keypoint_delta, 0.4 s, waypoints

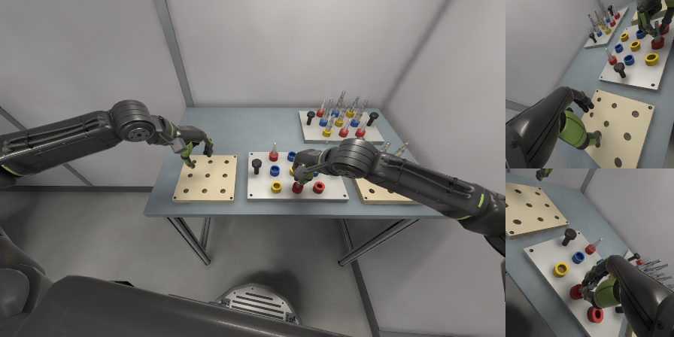R 148 465 340, 0 100 0, -34 0 94, 4, tips 14 36 124, 24 54 125, 6 55 125, -10 43 56, -22 42 51. L -163 423 386, 1 100 0, -59 1 -81, 46, tips 15 -16 124, 23 -78 126, 7 -77 125, -10 -41 66, -21 -39 59. Base. Camera 550, 0 77 63, 100 0 0

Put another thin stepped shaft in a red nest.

R500508500499501505502501496t500509497i499495498m500495498r500500500l500500501 L500500500497500496503500504t500501500i500499500m500499500r500500500l500500500 B500500500
